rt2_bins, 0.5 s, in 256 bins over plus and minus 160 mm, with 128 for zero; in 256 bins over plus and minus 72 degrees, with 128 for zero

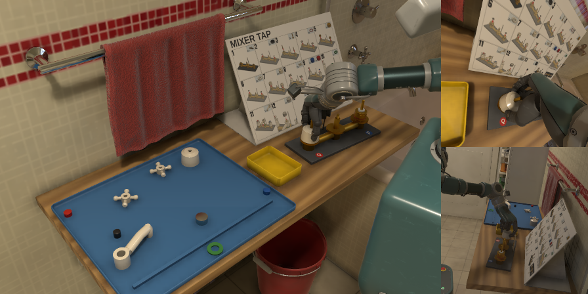R 421 -457 68, 0 0 -100, 67 -74 0, 39, tips 16 18 124, 23 73 125, 6 72 125, -10 43 56, -22 42 51. Base. Camera 49 486 698, 48 -67 -57, -81 -58 1

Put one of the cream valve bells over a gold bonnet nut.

0 128 129 127 128 128 128 136 127 117 130 129 135 129 128 135 130 128 128 128 128 128 128 128 128 128
